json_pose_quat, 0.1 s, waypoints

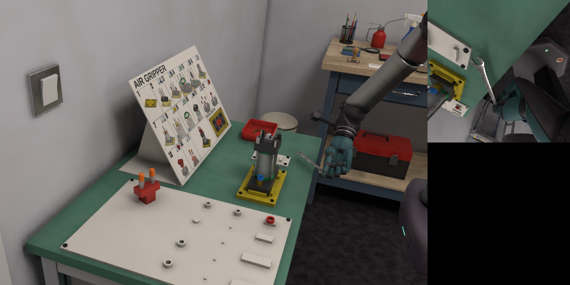R 339 -140 23, 12 99 0, 0 0 -100, 0, tips 16 41 124, 17 54 125, 6 46 62, -10 43 56, -22 42 51. Base. Camera 344 881 588, 27 -85 -46, -94 -33 6
{"arm": {"position": [0.339, -0.140, 0.023], "rotation": [0.707, -0.704, 0.045, -0.042], "gripper": 0.000, "thumb": [0.016, 0.041, 0.124], "index": [0.017, 0.054, 0.125], "middle": [0.006, 0.046, 0.062], "ring": [-0.010, 0.043, 0.056], "little": [-0.022, 0.042, 0.051]}, "base": [0.000, 0.000, 0.000]}

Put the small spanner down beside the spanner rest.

{"arm": {"position": [0.340, -0.141, 0.004], "rotation": [0.707, -0.705, 0.045, -0.042], "thumb": [0.016, 0.053, 0.120], "index": [0.019, 0.042, 0.120], "middle": [0.006, 0.045, 0.063], "ring": [-0.011, 0.043, 0.056]}}
